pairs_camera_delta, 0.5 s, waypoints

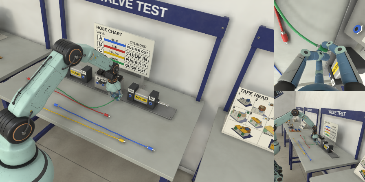R -140 46 1513, 4 73 69, 76 -46 45, 18, tips 0 20 121, 14 8 149, -13 7 148. Base. Camera 1032, 11 -79 -60

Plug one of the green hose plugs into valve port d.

position x=-23 y=-22 z=+27 rotation rx=-0.1 ry=-14.1 rz=-8.2 grip=-15 thumb thumb_x=+0 thumb_y=+0 thumb_z=+0 index index_x=-4 index_y=-1 index_z=-1 middle middle_x=+4 middle_y=-1 middle_z=-1 | base forward=+0 left=+0 turn_left=+0.0
